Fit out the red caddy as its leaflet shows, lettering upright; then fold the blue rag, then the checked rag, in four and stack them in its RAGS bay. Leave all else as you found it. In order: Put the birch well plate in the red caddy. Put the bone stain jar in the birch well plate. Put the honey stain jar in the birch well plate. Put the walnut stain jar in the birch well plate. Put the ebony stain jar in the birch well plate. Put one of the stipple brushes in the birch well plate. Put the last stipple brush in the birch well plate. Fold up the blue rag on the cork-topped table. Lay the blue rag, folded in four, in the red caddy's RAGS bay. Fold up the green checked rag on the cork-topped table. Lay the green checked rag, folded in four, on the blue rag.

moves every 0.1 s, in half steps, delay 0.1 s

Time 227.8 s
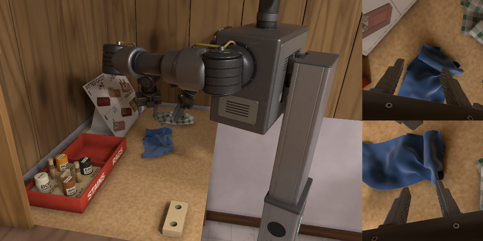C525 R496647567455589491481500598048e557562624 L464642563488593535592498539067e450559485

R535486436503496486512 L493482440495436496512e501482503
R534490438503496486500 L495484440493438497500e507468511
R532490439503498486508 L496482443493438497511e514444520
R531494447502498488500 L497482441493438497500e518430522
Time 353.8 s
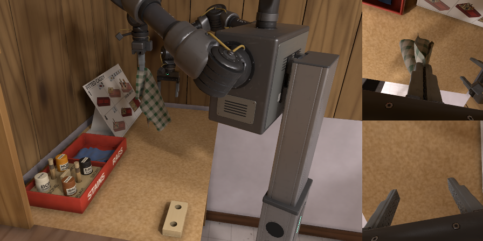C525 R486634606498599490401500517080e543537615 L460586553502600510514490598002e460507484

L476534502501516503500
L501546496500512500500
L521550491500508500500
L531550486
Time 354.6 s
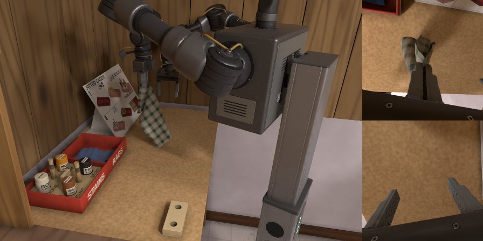C525 R486634606498599490401500517080e543537615 L465605549502599510526490596002e454517483

L557552479
L558554477
L555556478
L556560476
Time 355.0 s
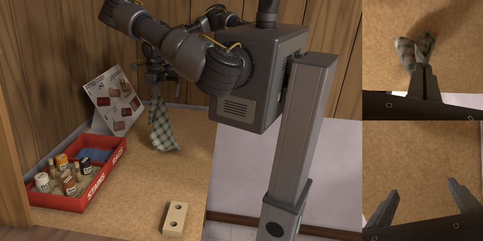C525 R486634606498599490401500517080e543537615 L477616545502599510527490596002e453523485

L556562476
L554560476502500501500
L554560476
L554562476503500499500e509544522
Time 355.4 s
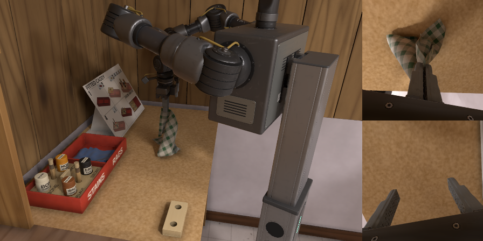C525 R486634606498599490401500517080e543537615 L488629540501599511526489596002e453531489

L553562477
L553562477
L553560479
L551556479
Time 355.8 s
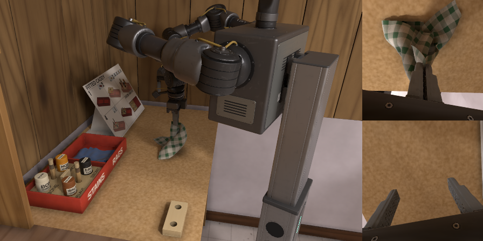C525 R486634606498599490401500517080e543537615 L499642535502599512526488596002e455541494

L549554478
L546550479
L546550479
L546550481
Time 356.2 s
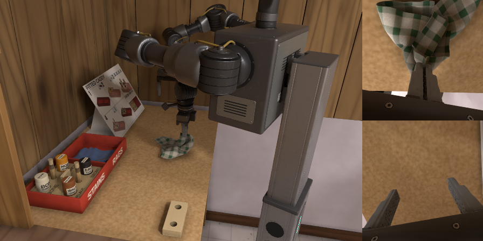C525 R486634606498599490401500517080e543537615 L509653531502599512526488596002e460552499

L546552481
L546550481e524568511
L541544481e517578500
L534538483502500501533e515574495
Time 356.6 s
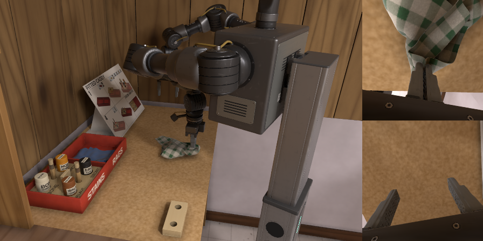C525 R486634606498599490401500517080e543537615 L519664527502599511526488596002e465564503

L521524491e510548495
hold
hold
hold
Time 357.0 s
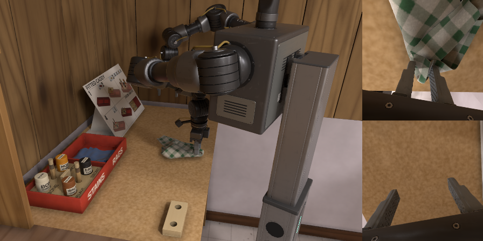C525 R486634606498599490401500517080e543537615 L522668526502599512526488596031e467574502

hold
hold
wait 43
L501496498
L501476498
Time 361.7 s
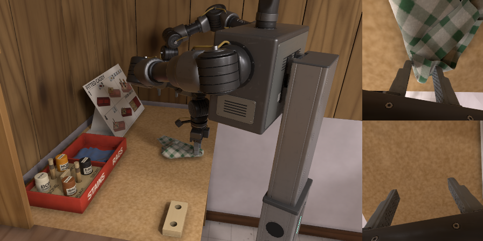C525 R486634606498599490401500517080e543537615 L522668526502599512526488596035e467574502

R500500496500498500497 L498450499
R490506475504492500507 L486428503
R480512450507486498490 L472418506
R470518427511480500495e447500459 L450420507
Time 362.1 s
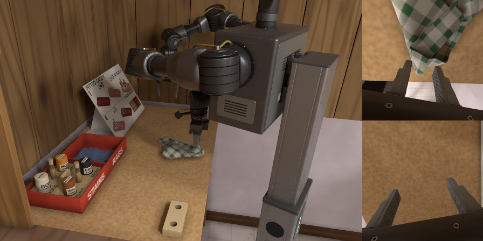C525 R485635603499600492401500514077e542537614 L521656526501599512526488596035e466567503

R463520416513478499493 L433426509498502499504
R466516425511480500500 L417438511499508502500
R476512444506484500500 L408450517499518504514
R489506472 L398464521498532510500e458452452
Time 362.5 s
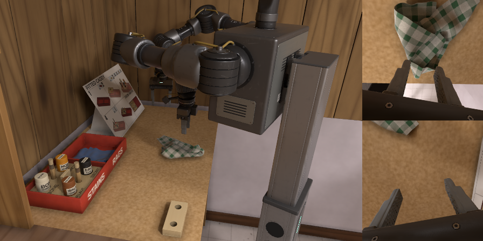C525 R478638587500600499400500499070e531538605 L506642528501599512530488595046e456553496

R498502493502498501500 L388474524499542515509e464454454
L379480525499548515500e466462453
R502500501 L378482522499548515508e471470457
L386486519498544512500e477474464
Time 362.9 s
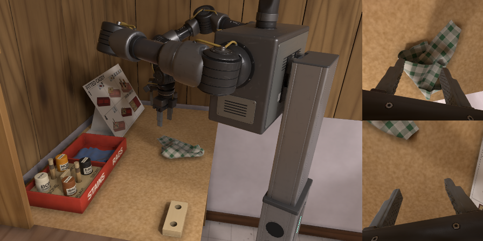C525 R478639585499600500400500497070e528538602 L483637533496599511558493581065e448544486

L399486519500540513504
L422488515500532511500
L446490512500522506500
L473496505499512504500
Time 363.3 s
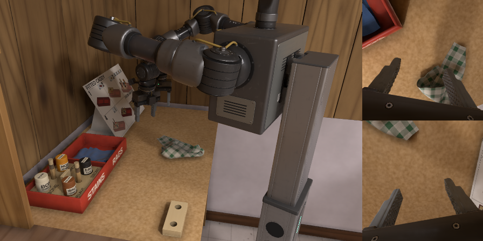C525 R478639585500600500400500497070e528538602 L463634536491599512577499564070e445539480

hold
hold
hold
hold
hold
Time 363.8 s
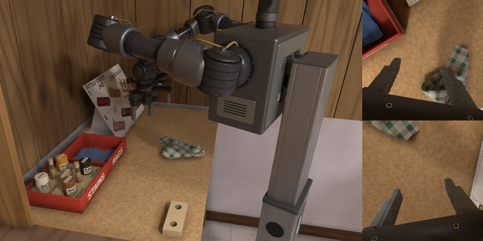C525 R478639585500600500400500497070e528538602 L461634537491599512579500561070e444539479

hold
R502498501
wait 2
R500500500
hold
L509500493500494500504
